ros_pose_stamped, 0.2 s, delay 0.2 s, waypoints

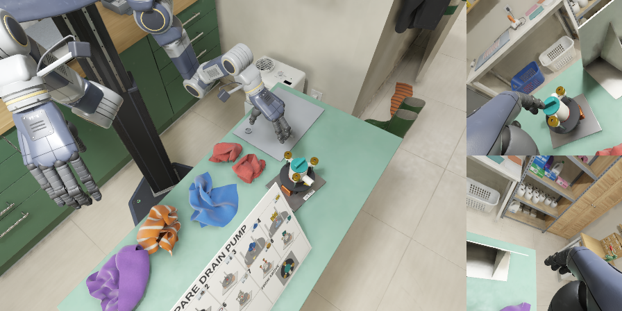R 544 -60 527, 0 0 -100, 100 0 0, 96, tips 15 -12 123, 21 106 124, 4 106 125, -13 107 122, -28 104 102. L 416 393 235, 1 0 -100, -90 -43 -1, 96, tips 15 12 123, 24 -106 124, 6 -106 125, -10 -40 66, -21 -39 59. Base. Camera 929 82 966, -54 20 -82, 44 90 -7
right_pose: {position: {x: 0.5435, y: -0.0599, z: 0.5270}, orientation: {x: -0.707, y: -0.707, z: 0.002, w: 0.000}}
right_gripper: {position: 0.0960}
right_thumb: {thumb_x: 0.0149, thumb_y: -0.0120, thumb_z: 0.1231}
right_index: {index_x: 0.0211, index_y: 0.1056, index_z: 0.1242}
right_middle: {middle_x: 0.0039, middle_y: 0.1063, middle_z: 0.1253}
right_ring: {ring_x: -0.0125, ring_y: 0.1067, ring_z: 0.1216}
right_little: {little_x: -0.0282, little_y: 0.1044, little_z: 0.1022}
left_pose: {position: {x: 0.4159, y: 0.3926, z: 0.2348}, orientation: {x: -0.847, y: 0.532, z: -0.002, w: 0.003}}
left_gripper: {position: 0.0960}
left_thumb: {thumb_x: 0.0152, thumb_y: 0.0124, thumb_z: 0.1228}
left_index: {index_x: 0.0238, index_y: -0.1060, index_z: 0.1241}
left_middle: {middle_x: 0.0063, middle_y: -0.1061, middle_z: 0.1251}
left_ring: {ring_x: -0.0102, ring_y: -0.0400, ring_z: 0.0662}
left_little: {little_x: -0.0212, little_y: -0.0387, little_z: 0.0593}
base: {forward: 0.0000, left: 0.0000, turn_left: 0.000}

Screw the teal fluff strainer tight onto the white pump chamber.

right_pose: {position: {x: 0.5442, y: -0.0597, z: 0.5269}, orientation: {x: -0.707, y: -0.707, z: 0.001, w: 0.000}}
left_pose: {position: {x: 0.4110, y: 0.3898, z: 0.2357}, orientation: {x: -0.852, y: 0.523, z: 0.000, w: 0.001}}
left_thumb: {thumb_x: 0.0151, thumb_y: 0.0128, thumb_z: 0.1235}
left_index: {index_x: 0.0238, index_y: -0.1059, index_z: 0.1242}
left_middle: {middle_x: 0.0062, middle_y: -0.1059, middle_z: 0.1250}
left_ring: {ring_x: -0.0100, ring_y: -0.0398, ring_z: 0.0657}
left_little: {little_x: -0.0209, little_y: -0.0386, little_z: 0.0593}
base: {forward: -0.0004, left: 0.0000, turn_left: 0.001}
